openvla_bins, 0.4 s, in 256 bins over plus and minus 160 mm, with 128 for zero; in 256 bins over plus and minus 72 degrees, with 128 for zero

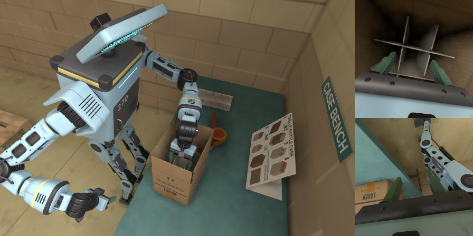R -330 369 968, 20 19 96, -91 -31 26, 60. L 12 224 991, -15 84 52, -90 -33 28, 85. Base. Camera 1070, 4 -70 -72

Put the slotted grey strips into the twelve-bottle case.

128 128 128 128 128 128 139 130 82 81 129 127 127 196 128 128 128
